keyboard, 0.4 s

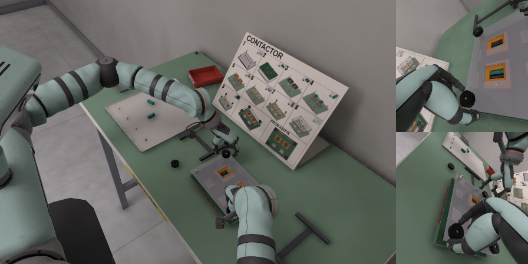R 88 727 440, 0 100 1, -20 -1 98, 20, tips 13 17 104, 12 62 105, 5 36 62. L 87 729 643, 0 100 0, -97 0 24, 27, tips 13 -12 105, 12 -66 106, 6 -36 62. Base. Camera 1647, 0 70 71, 100 0 0

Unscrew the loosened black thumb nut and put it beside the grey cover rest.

R> d1 r1 w1 x2 thumb 0 2 0 index 0 -2 0
